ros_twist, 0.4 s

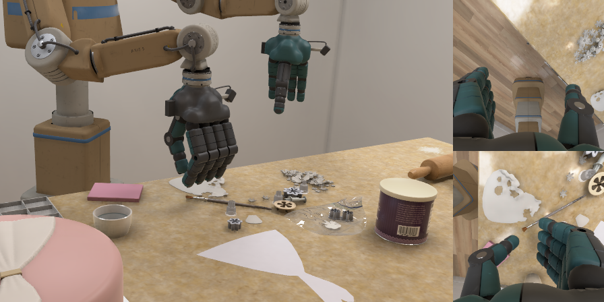R 530 -462 79, 0 0 -100, 85 -53 0, 40, tips 0 -34 180, 43 31 184, 14 31 184, -14 31 184, -43 31 184. L 665 -9 155, 0 0 -100, 0 -100 0, 156, tips 0 97 180, 43 -93 183, 14 -93 183, -14 -93 183, -43 -93 183. Camera 815 -1515 456, -19 94 -30, 97 22 6

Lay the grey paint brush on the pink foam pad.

right_twist: {linear: {x: 0.010, y: 0.003, z: -0.070}, angular: {x: 0.00, y: 0.00, z: 0.00}}
right_gripper: {position: 0.040}
right_thumb: {thumb_x: 0.000, thumb_y: 0.000, thumb_z: 0.000}
right_index: {index_x: 0.000, index_y: 0.000, index_z: 0.000}
right_middle: {middle_x: 0.000, middle_y: 0.000, middle_z: 0.000}
right_ring: {ring_x: 0.000, ring_y: 0.000, ring_z: 0.000}
right_little: {little_x: 0.000, little_y: 0.000, little_z: 0.000}
left_twist: {linear: {x: 0.000, y: 0.000, z: 0.000}, angular: {x: 0.00, y: 0.00, z: 0.00}}
left_gripper: {position: 0.156}
left_thumb: {thumb_x: 0.000, thumb_y: 0.000, thumb_z: 0.000}
left_index: {index_x: 0.000, index_y: 0.000, index_z: 0.000}
left_middle: {middle_x: 0.000, middle_y: 0.000, middle_z: 0.000}
left_ring: {ring_x: 0.000, ring_y: 0.000, ring_z: 0.000}
left_little: {little_x: 0.000, little_y: 0.000, little_z: 0.000}
